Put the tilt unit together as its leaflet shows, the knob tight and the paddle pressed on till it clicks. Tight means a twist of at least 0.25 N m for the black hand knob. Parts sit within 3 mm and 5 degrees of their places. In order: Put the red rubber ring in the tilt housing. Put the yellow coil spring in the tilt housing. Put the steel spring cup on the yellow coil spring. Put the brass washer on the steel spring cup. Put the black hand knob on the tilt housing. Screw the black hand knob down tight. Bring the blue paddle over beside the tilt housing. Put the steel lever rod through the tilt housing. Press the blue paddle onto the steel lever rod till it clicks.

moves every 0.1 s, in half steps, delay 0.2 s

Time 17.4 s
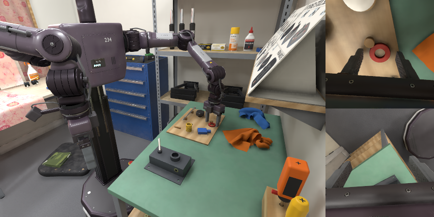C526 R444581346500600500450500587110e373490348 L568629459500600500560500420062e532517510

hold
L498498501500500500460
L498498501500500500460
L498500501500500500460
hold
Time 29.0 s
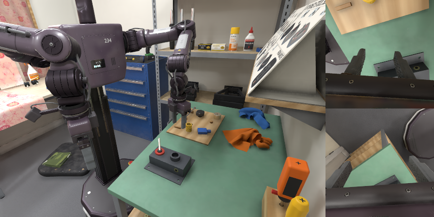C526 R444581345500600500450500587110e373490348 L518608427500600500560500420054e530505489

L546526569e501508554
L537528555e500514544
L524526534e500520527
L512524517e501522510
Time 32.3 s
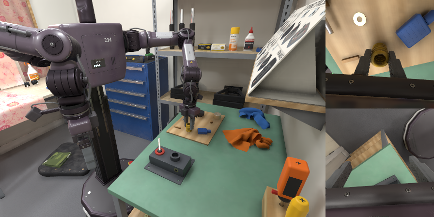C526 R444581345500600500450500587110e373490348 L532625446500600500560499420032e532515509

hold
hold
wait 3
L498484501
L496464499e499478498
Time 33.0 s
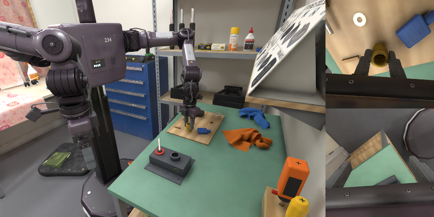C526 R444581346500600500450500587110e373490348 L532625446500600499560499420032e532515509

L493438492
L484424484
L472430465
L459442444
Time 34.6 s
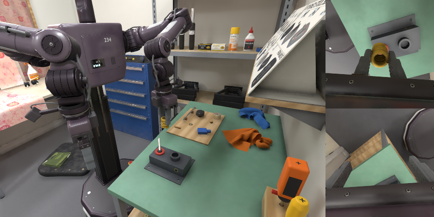C526 R444581345500600500450500587110e373490348 L498590400500600500560500420032e521494468

L488546483
L497552497500500500500
L501556502
L503556501
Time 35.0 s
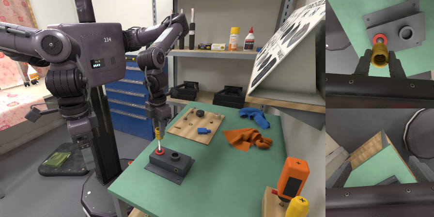C526 R444581345500600500450500587110e373490348 L494599393500600500560500420032e516499458

L501544502
L499530503
L499514504
hold
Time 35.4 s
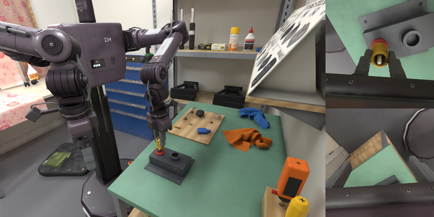C526 R444581345500600500450500587110e373490348 L494610393500600500560500420032e516506456

hold
hold
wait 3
L501496504
hold
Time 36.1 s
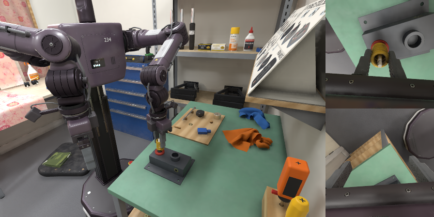C526 R444581345500600500450500587110e373490348 L494611393500600500560500420032e516508456

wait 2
L499500503
L496504499
L496506499
L497506499
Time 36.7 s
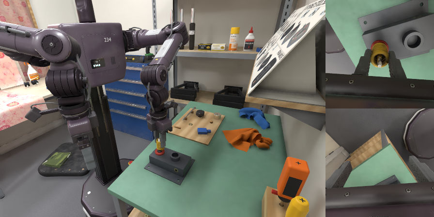C526 R444581345500600500450500587110e373490348 L494611393500600500560500420032e516508456

L498506501
L499506503
L499506503
L499506503
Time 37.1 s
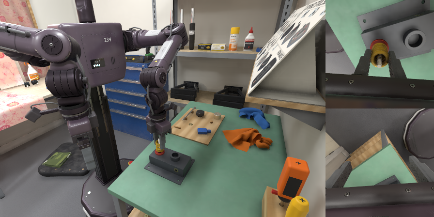C526 R444581345500600500450500587110e373490348 L493613393500600500560500420032e515509455

hold
hold
hold
L501498502
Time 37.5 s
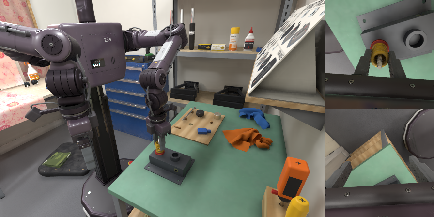C526 R444581345500600500450500587110e373490348 L493614392500600500560500420032e515509454

hold
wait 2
L501500502499500498514
hold
hold
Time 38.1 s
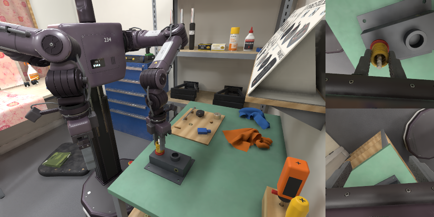C526 R444581345500600500450500587110e373490348 L493614392500600500560500420032e515509454

hold
hold
hold
hold
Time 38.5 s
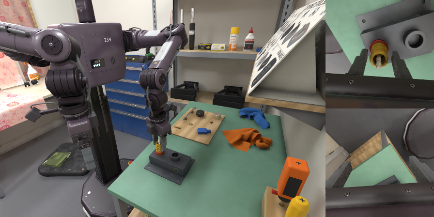C526 R444581345500600500450500587110e373490348 L493614392501600500560500420046e515509454

hold
hold
L497480505499500503500
L496460506
L501438508500500500500
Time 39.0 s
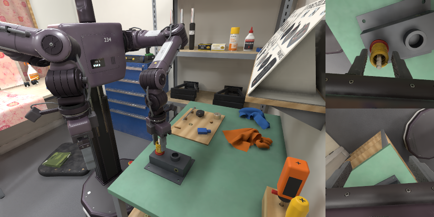C526 R444581345500600500450500587110e373490348 L493614392501600500560500420046e515509454

L506424511500500500519
L524438528
L545464548
L561492564e532488559
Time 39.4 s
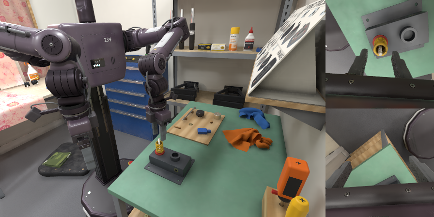C526 R444581345500600500450500587110e373490348 L494600394500600499560499420046e517503458

L570512572e531494564
L572518573
L572514573
L573512575
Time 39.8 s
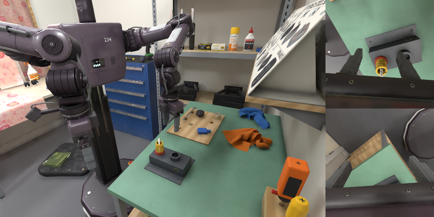C526 R444581345500600500450500587110e373490348 L508599408500600500560500420065e524499472

L575512575
L575510575e510496564
L570508572
L568510573
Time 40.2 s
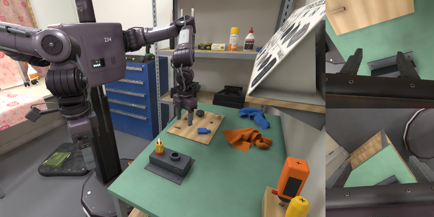C526 R444581345500600500450500587110e373490348 L525602423500600500560500420065e530500489

L570516574e505518561
L572516573e503528556
L571514576e500520551
L571512576e496512547
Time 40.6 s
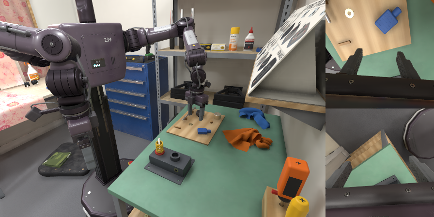C526 R444581345500600500450500587110e373490348 L540605439500600500560500420065e531501504

L570512574e496522546
L570514574
L572514573
L571510570
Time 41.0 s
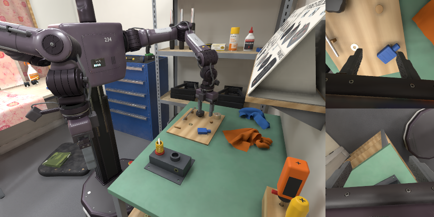C526 R444581346500600500450500587110e373490348 L557608455499600499560500420065e530506516

L568508568e498520513
L561514566
L556524562
L543534549e503530489
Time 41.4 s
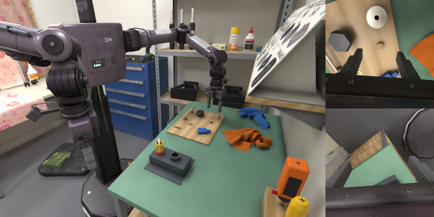C526 R444581346500600500450500587110e373490348 L573611471499600500560500420065e529509522

L530540534e506530486
L514538518
L501526504
L495512497
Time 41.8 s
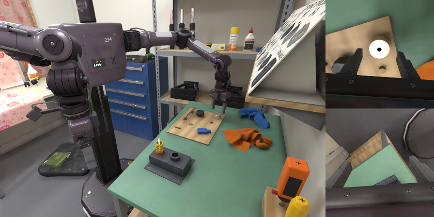C526 R444581346500600500450500587110e373490348 L582619480499600500560500420065e530515522

hold
hold
hold
L498498501
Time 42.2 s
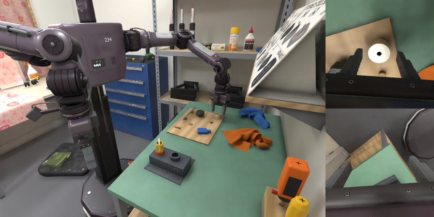C526 R444581346500600500450500587110e373490348 L582622480500600500560500420065e530516521

hold
hold
L496498499
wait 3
L496510501
L494524502
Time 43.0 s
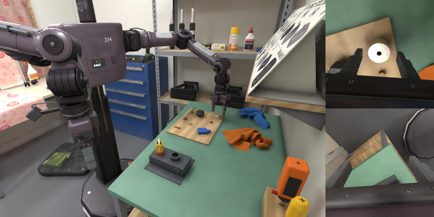C526 R444581346500600500450500587110e373490348 L581622480500600500560500420065e530516521

L494528500
L496524499
L496514499
hold
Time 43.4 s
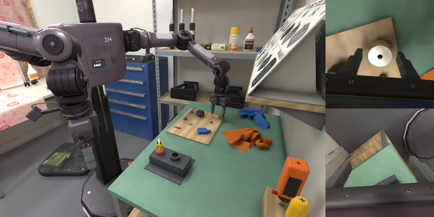C526 R444581346500600500450500587110e373490348 L581627480500600500560500420065e530518519

hold
L498498501500500500460
L498498501500500500460
L498498501502500499460
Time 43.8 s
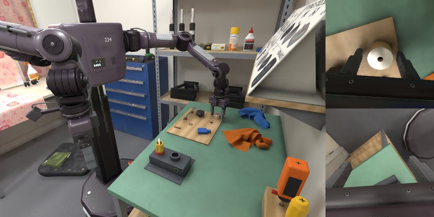C526 R444581346500600500450500587110e373490348 L581629480500600500560500420065e530519519

hold
hold
L498498501499500498460
L498498501500500500460
L498498501500500500490
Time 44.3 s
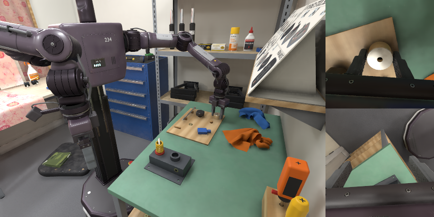C526 R444581346500600500450500587110e373490348 L581629480500600500560501420045e530519518

L496498499500500500490
L496498499500500500490
hold
L498498501
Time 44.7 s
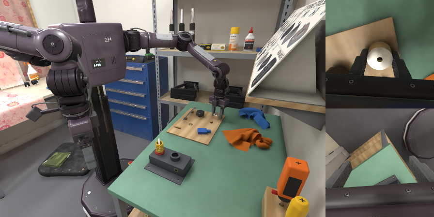C526 R444581346500600500450500587110e373490348 L581629480500600500560500420044e530519518

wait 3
L498478501
L497458497
L487442485
L471438474
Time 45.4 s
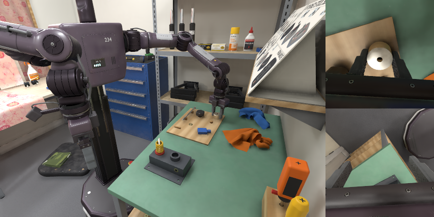C526 R444581346500600500450500587110e373490348 L581627480500600501560501420044e530519519

L450452455500500500500
L432472440e500486494
L424478428e505490484
L422474422e507490470
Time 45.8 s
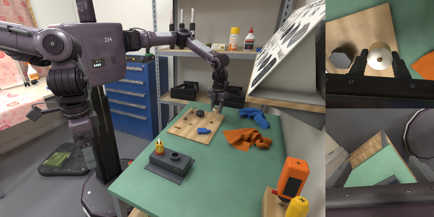C526 R444581346500600500450500587110e373490348 L575616474500600500560500420044e529514523

L423474424
L426474427
L427476431
L429476430
